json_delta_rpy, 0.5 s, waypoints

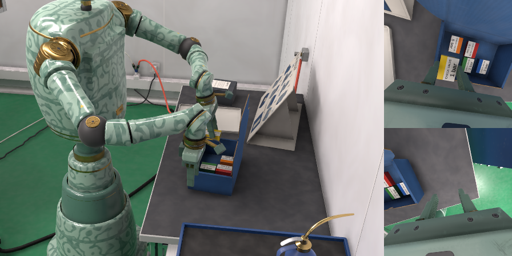R 528 -294 1003, -1 0 -100, 5 -100 0, 50. L 506 40 975, 26 1 -97, 6 -100 1, 41. Base. Camera 864 -1487 1912, -24 83 -51, 96 29 3

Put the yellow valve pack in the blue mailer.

{"right": {"position": {"x": -0.1, "y": 0.3, "z": 0.1}}, "left": {"position": {"x": 6.2, "y": -20.8, "z": -89.1}, "rotation": {"roll": -0.5, "pitch": -0.1, "yaw": 0.4}, "grip": 0.28}, "base": {"forward": 0.1, "left": 0.0, "turn_left": 0.0}}
